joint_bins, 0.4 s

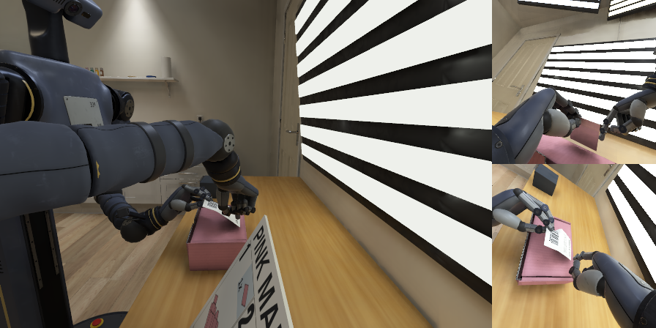R joints 72 49 -79 108 82 -59 -7, 496 -126 126, -4 -8 -100, 44 89 -9, 0, tips 33 78 95, 28 110 122, 5 41 64, -10 38 58, -22 37 54. L joints -12 2 -48 99 52 62 -26, 425 -10 138, 96 -28 0, -19 -65 -74, 0, tips 16 -43 124, 22 -50 125, 4 -51 124, -12 -50 121, -28 -49 109. Torso joints 656. Base. Camera 523 -605 376, 1 98 -22, 100 -1 2

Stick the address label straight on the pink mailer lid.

128 124 128 124 130 128 122 0 128 128 128 128 128 128 128 128 128 128 128 128 128 128 128 129 126 128 123 127 132 129 0 128 128 128 128 128 128 128 128 128 128 128 128 128 128 128 128 128 128 128
